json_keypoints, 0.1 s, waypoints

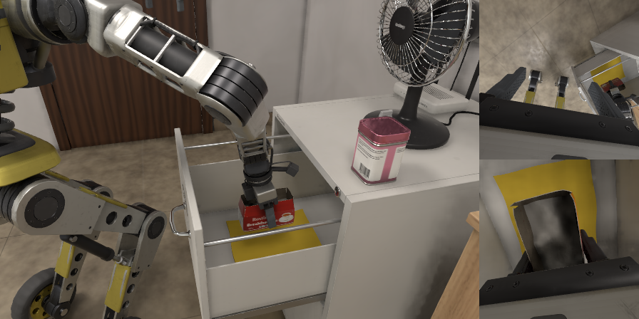R 270 -472 154, 14 -14 -98, -70 -71 0, 65. L 466 -14 607, 0 0 -100, 0 -100 0, 110. Camera -366 -773 767, 72 44 -53, 52 -86 -1
{"right": {"points": [253.1, -454.8, 271.2, 300.1, -441.8, 153.6, 240.2, -502.2, 153.8]}, "left": {"points": [465.7, -14.2, 726.5, 465.7, -79.2, 606.5, 465.7, 50.8, 606.5]}}

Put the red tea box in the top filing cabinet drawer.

{"right": {"points": [254.0, -457.2, 262.3, 299.6, -444.7, 144.8, 242.7, -502.7, 144.6]}, "left": {"points": [465.7, -14.2, 726.5, 465.7, -79.2, 606.6, 465.7, 50.8, 606.5]}}
